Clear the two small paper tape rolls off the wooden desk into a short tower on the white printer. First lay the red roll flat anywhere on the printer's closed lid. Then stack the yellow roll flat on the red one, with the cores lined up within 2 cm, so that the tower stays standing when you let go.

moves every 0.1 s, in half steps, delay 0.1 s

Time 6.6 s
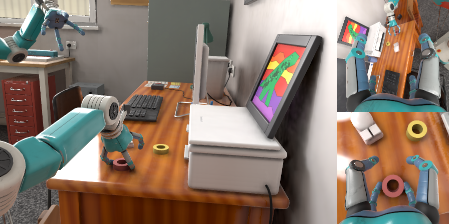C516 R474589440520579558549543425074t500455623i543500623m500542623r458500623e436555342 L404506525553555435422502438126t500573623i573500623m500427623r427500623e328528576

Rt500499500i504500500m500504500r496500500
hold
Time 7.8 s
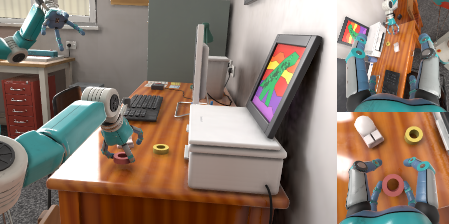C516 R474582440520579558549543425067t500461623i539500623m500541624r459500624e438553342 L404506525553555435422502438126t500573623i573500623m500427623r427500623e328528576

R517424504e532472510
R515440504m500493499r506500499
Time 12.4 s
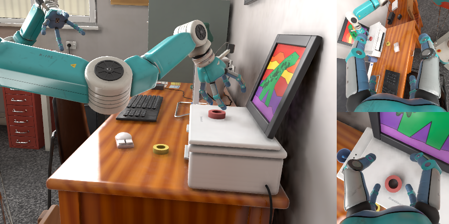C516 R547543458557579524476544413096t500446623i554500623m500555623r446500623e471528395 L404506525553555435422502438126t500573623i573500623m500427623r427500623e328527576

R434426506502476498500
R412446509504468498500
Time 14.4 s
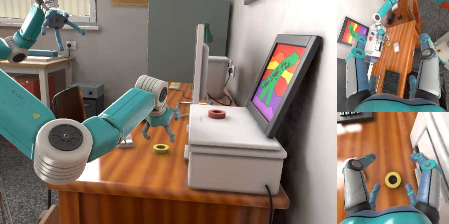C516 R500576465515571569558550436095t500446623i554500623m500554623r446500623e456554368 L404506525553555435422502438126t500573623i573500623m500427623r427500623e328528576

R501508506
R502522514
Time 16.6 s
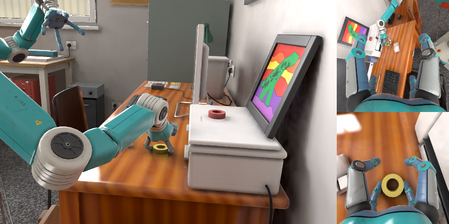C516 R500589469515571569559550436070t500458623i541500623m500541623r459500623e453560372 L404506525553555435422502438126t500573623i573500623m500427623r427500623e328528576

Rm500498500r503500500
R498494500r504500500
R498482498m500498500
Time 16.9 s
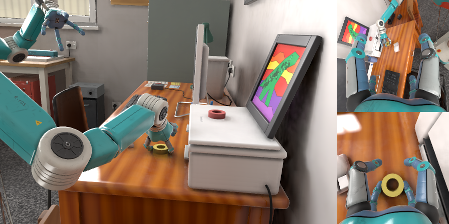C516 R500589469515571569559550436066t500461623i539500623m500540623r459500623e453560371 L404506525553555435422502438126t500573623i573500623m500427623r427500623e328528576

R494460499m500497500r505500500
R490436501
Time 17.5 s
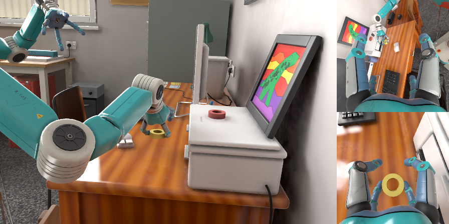C516 R496573469515571569558550436066t500461623i539500624m500541624r460500624e456555370 L404506525553555435422502438126t500573623i573500623m500427623r427500623e328528576

R482470500m500494499
Rr505500499
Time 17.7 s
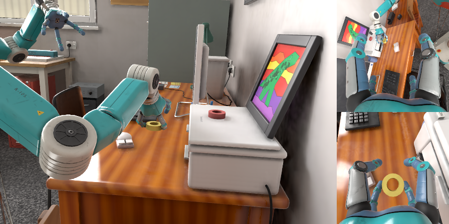C516 R494568469515571569558550436066t500461623i539500624m500541623r460500623e457553370 L404506525553555435422502438126t500573623i573500623m500427623r427500623e328528576

Rm500494499
Rm500493499
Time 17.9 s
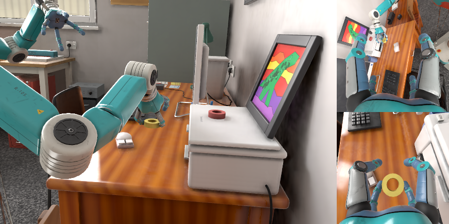C516 R493567469515571569558550436066t500461623i539500624m500541623r460500623e458552370 L404506525553555435422502438126t500573623i573500623m500427623r427500623e328528576

Rr506500499
R504486498500502500500m500493499
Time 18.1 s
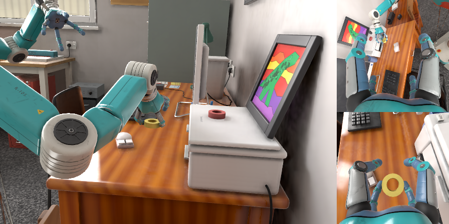C516 R493567469515571569558550436066t500461623i539500624m500540623r460500623e458552370 L404506525553555435422502438126t500573623i573500623m500427623r427500623e328528576

R513468492500504500500
R526450485500510500500m500492499
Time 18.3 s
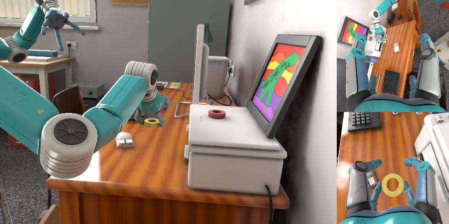C516 R493566469515571569558550436066t500461623i539500624m500540623r460500623e458552370 L404506525553555435422502438126t500573623i573500623m500427623r427500623e328528576

R539436477500516500500
R553432469500522500500r507500499
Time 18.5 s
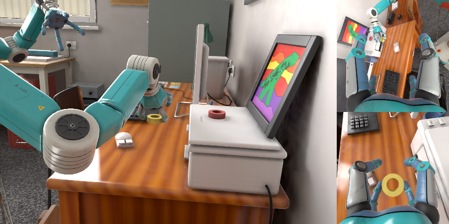C516 R496561468518571569556550434065t500461623i539500624m500540623r460500623e459549370 L404506525553555435422502438126t500573623i573500623m500427623r427500623e328528576

R566432462500526500500m500492499
R575440456500528500500
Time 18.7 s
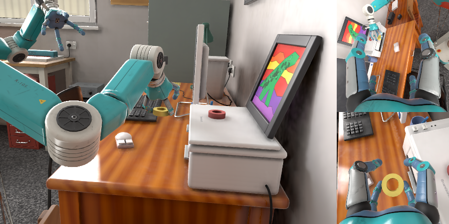C516 R502554465523571567550550430065t500461623i539500624m500540623r460500623e461545369 L404506525553555435422502438126t500573623i573500623m500427623r427500623e328528576

R583450453500528500500e512470502
R585464453500526500500m500492499r508500499e509480505
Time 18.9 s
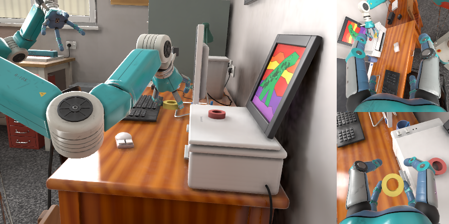C516 R511548460530571564542551425065t500461623i539500624m500540623r460500623e463540369 L404506525553555435422502438126t500573623i573500623m500427623r427500623e328528576

R579478456500524500500m500491499
R569488459500520498500
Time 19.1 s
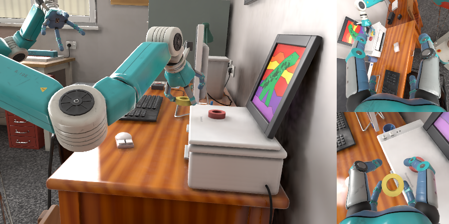C516 R521544455536571561534551421065t500461623i539500624m500540623r460500623e464538369 L404506525553555435422502438126t500573623i573500623m500427623r427500623e328528576

R554492467500514498500
R537496477
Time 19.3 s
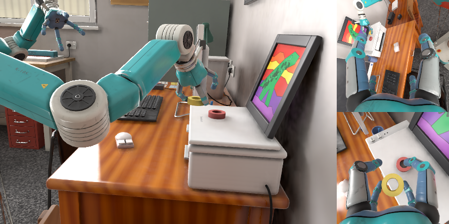C516 R529543450541571558528550418065t500461623i539500624m500539623r460500623e465536370 L404506525553555435422502438126t500573623i573500623m500427623r427500623e328528576

R521498489r509500499
R507496495
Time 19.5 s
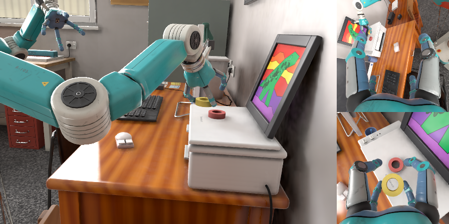C516 R533543447542571556526550418065t500461623i539500624m500539623r460500623e465535370 L404506525553555435422502438126t500573623i573500623m500427623r427500623e328528576

hold
R500496498500502500500m500491498
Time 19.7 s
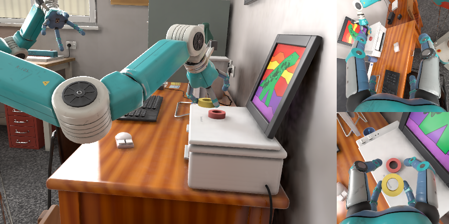C516 R534543447542571557526550418065t500461623i539500624m500539623r460500623e465535370 L404506525553555435422502438126t500573623i573500623m500427623r427500623e328528576

hold
Rr510500498
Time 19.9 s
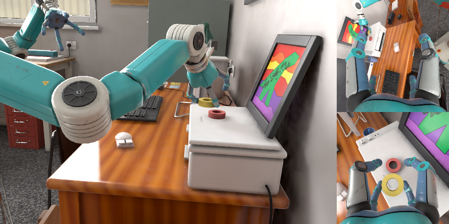C516 R535543447543571556526550417065t500461623i539500624m500539623r460500623e465535370 L404506525553555435422502438126t500573623i573500623m500427623r427500623e328528576

hold
R503496506
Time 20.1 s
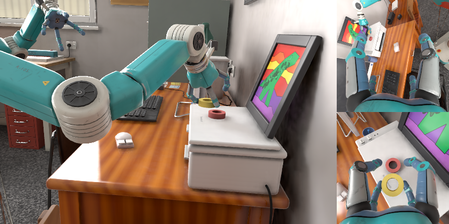C516 R535543447543571556525550417064t500461623i539500624m500539623r460500623e465535370 L404506525553555435422502438126t500573623i573500623m500427623r427500623e328528576

R510498515
R519502526m500490498
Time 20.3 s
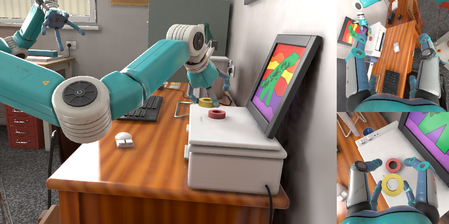C516 R535543447543571556525550417065t500461623i539500624m500539623r461500623e466535371 L404506525553555435422502438126t500573623i573500623m500427623r427500623e328528576

R531508536r510500498
R533514540
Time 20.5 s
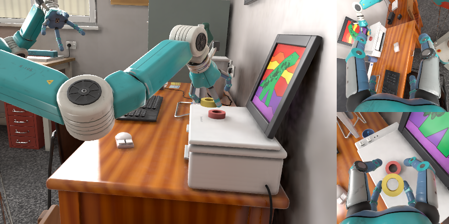C516 R537544450543571556525550417065t500461623i539500624m500539623r461500623e467535374 L404506525553555435422502438126t500573623i573500623m500427623r427500623e328528576

R529518535
R519520526r511500498
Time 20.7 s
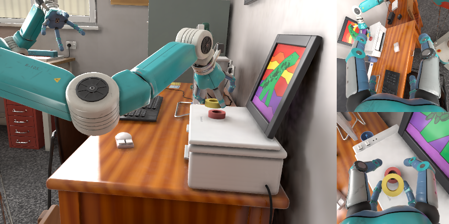C516 R541546455542571556525550417065t500461623i539500624m500539623r461500623e468534380 L404506525553555435422502438126t500573623i573500623m500427623r427500623e328528576

R512520515
R505518507
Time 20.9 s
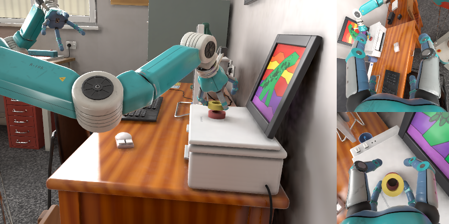C516 R543548458543571556525550417065t500461623i539500624m500539623r461500623e469535384 L404506525553555435422502438126t500573623i573500623m500427623r427500623e328527576

R502510502
R500502498
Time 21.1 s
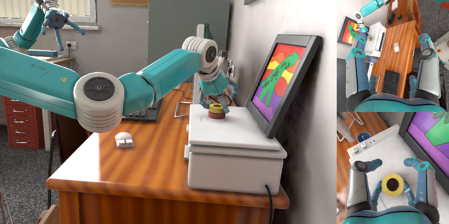C516 R544551459543571556526550417065t500461623i539500624m500539623r461500623e469535385 L404506525553555435422502438126t500573623i573500623m500427623r427500623e328527576

hold
hold
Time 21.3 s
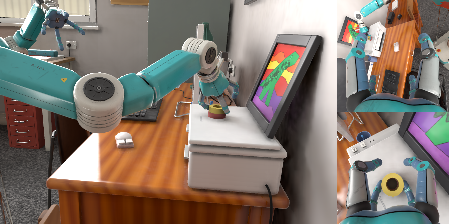C516 R544551459543571556526550417064t500461623i539500624m500539623r461500623e469536385 L404506525553555435422502438126t500573623i573500623m500427623r427500623e328527576

Rm500490499
Rt500496500i504500500m500494499r507500499
R500498500t500492500i507500500m500499500r503500500
R500496500t500496500i504500499m500497499r505500499
R500494500t500492500i508500499m500505500r497500500
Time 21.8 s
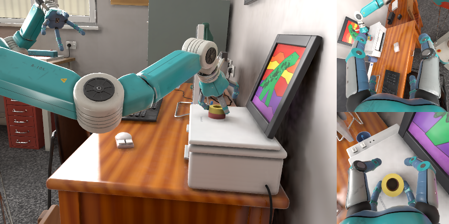C516 R544551459543571556525550417068t500458623i542500624m500539623r460500623e469535385 L404506525553555435422502438126t500573623i573500623m500427623r427500623e328527576

R500494502t500498500i503500500m500502500r499500500
R500492502t500491500i510500500m500512501r490500500
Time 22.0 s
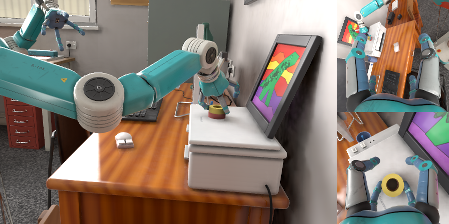C516 R545551459543571556525550417072t500455623i545500623m500541623r459500623e469535385 L404506525553555435422502438126t500573623i573500623m500427623r427500623e328528576

R500490502m500512500r488500500
R500484500i506500500m500511500r489500500
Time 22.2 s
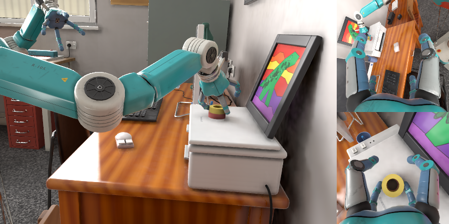C516 R545551459543571556525550417079t500452623i548500623m500544623r457500623e469535386 L404506525553555435422502438126t500573623i573500623m500427623r427500623e328528576

R500478500
R500468502m500502500
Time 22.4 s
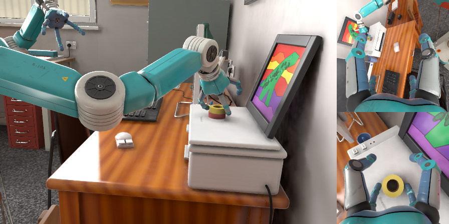C516 R545550460543571556525550417092t500447623i553500623m500552623r449500623e469534386 L404506525553555435422502438126t500573623i573500623m500427623r427500623e328527576

R500456500t500497500i503500500m500503500r496500500
R495444495e505482505
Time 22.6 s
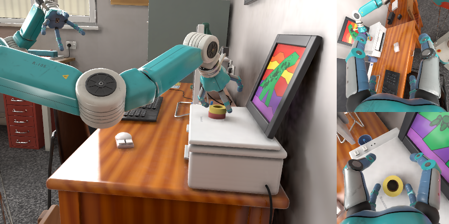C516 R545547460543571556525550417095t500446623i554500623m500554623r447500623e470533387 L404506525553555435422502438126t500573623i573500623m500427623r427500623e328527576

R488436485t500497500i503500500m500503500r497500500
R472430467t500496500i504500500m500504500r496500500
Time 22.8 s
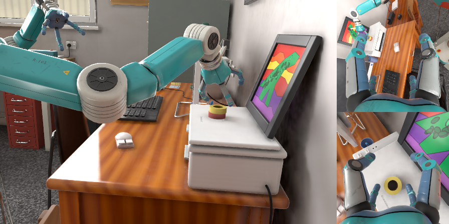C516 R545541459543571556525550417098t500444623i556500623m500556623r445500623e470531387 L404506525553555435422502438126t500573623i573500623m500427623r427500623e328527576

R457426445
R447438430t500495500i505500500m500505500r494500500
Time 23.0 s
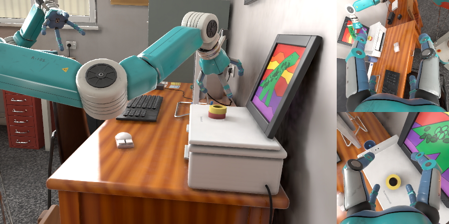C516 R542534457543571556525550417101t500443623i557500623m500557623r443500623e471528384 L404506525553555435422501438126t500573623i573500623m500427623r427500623e328527576

R442450427t500497500i503500500m500503500r497500500
R449464434500498500500t500495500i506500500m500506500r494500500
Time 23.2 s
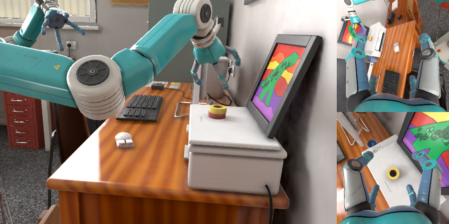C516 R537527449543571556525550417106t500440623i560500623m500560623r440500623e469526376 L404506525553555435422502438126t500573623i573500623m500427623r427500623e328527576

R459474447t500497500i503500500m500503500r497500500
R471484463t500494500i506500500m500506500r494500500e486502468
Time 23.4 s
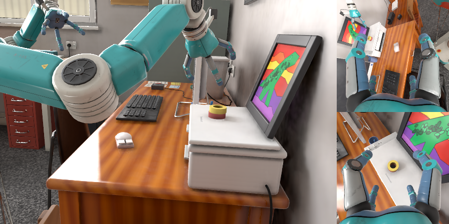C516 R531523442543570556526550417111t500438623i562500623m500562624r438500624e467525368 L404506525553555435422502438126t500573623i573500623m500427623r427500623e328527576

R483490480t500496500
R491494491
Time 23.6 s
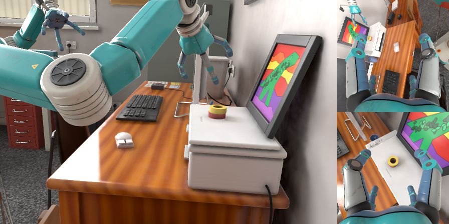C516 R528521437543571556526550417117t500435623i565500623m500565623r435500624e465525364 L404506525553555435422502438126t500573623i573500623m500427623r427500623e328528576

hold
hold
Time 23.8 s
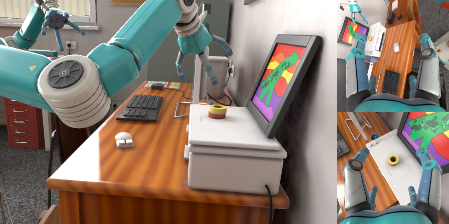C516 R527521436543571556526550418123t500432623i568500623m500568623r432500623e465525363 L404506525553555435422502438126t500573623i573500623m500427623r427500623e328528576

hold
hold
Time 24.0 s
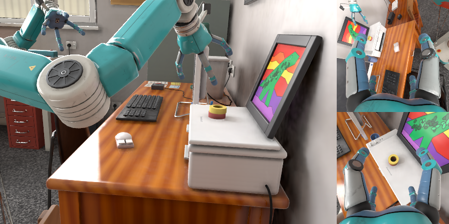C516 R527521436543571556526550418123t500432623i568500623m500568623r432500623e465525363 L404506525553555435422502438126t500573623i573500623m500427623r427500623e328528576

hold
hold
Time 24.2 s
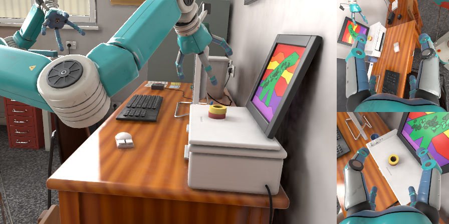C516 R527521436543571556526550417123t500432623i568500623m500568623r432500623e465525363 L404506525553555435422502438126t500573623i573500623m500427623r427500623e328528576

hold
hold
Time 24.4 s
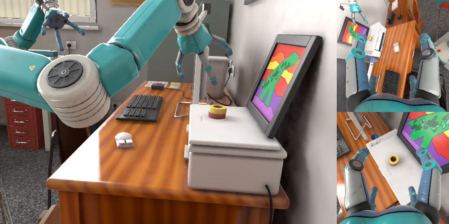C516 R527521436543571556526550417123t500432623i568500623m500568623r432500623e465525363 L404506525553555435422502438126t500573623i573500623m500427623r427500623e328528576

hold
hold
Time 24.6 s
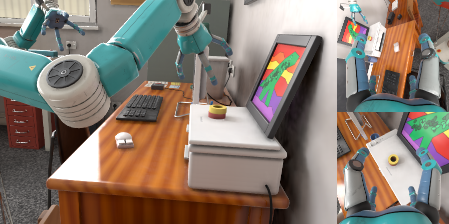C516 R527521436543571556526550417123t500432623i568500623m500568623r432500623e465525363 L404506525553555435422502438126t500573623i573500623m500427623r427500623e328528576

done
